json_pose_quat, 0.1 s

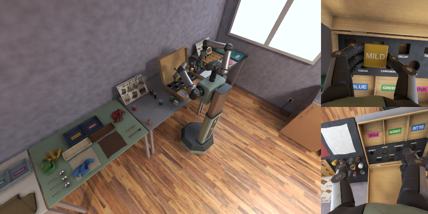R 499 -374 432, 0 0 -100, 0 100 0, 126, tips 0 -75 145, 23 74 147, 0 74 147, -23 74 147. L 680 -62 172, 37 3 -93, 7 -100 0, 44, tips 0 33 145, 23 -29 147, 0 -29 147, -23 -29 147. Base. Camera -627 1256 1618, 52 -40 -76, -62 -79 -1
{"right": {"position": [0.499, -0.374, 0.432], "rotation": [0.001, 0.000, -1.000, -0.001], "gripper": 0.126, "thumb": [0.000, -0.075, 0.145], "index": [0.023, 0.074, 0.147], "middle": [0.000, 0.074, 0.147], "ring": [-0.023, 0.074, 0.147]}, "left": {"position": [0.680, -0.062, 0.172], "rotation": [0.007, -0.981, -0.037, -0.189], "gripper": 0.044, "thumb": [0.000, 0.033, 0.145], "index": [0.023, -0.029, 0.147], "middle": [0.000, -0.029, 0.147], "ring": [-0.023, -0.029, 0.147]}, "base": [0.000, 0.000, 0.000]}

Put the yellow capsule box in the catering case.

{"right": {"position": [0.499, -0.373, 0.432], "rotation": [0.001, 0.000, -1.000, 0.000]}, "left": {"position": [0.697, -0.078, 0.149], "rotation": [0.006, -0.981, -0.037, -0.193], "gripper": 0.030, "thumb": [0.000, 0.020, 0.142], "index": [0.023, -0.023, 0.145], "middle": [0.000, -0.023, 0.145], "ring": [-0.023, -0.022, 0.145]}}
